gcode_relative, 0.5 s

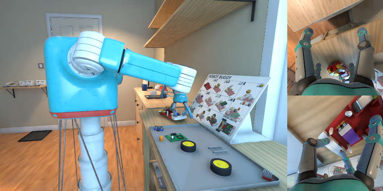R 491 -18 851, 1 -1 -100, 98 18 0, 40, tips 0 -26 122, 92 0 111, 0 27 122, -93 0 111. L 550 258 914, 0 0 -100, 96 27 0, 126, tips 0 73 123, 72 0 123, 0 -73 123, -72 0 123. Base. Camera 63 -761 1111, 27 95 -17, 96 -27 -1

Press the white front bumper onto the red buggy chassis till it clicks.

T1 G91 G1 X0.2 Y-0.3 Z-1.8 A0.0 B0.0 C0.0 S37.2
T1 M100 (thumb) 0.0 0.7 1.6
T1 M100 (middle) 0.0 -1.1 0.8
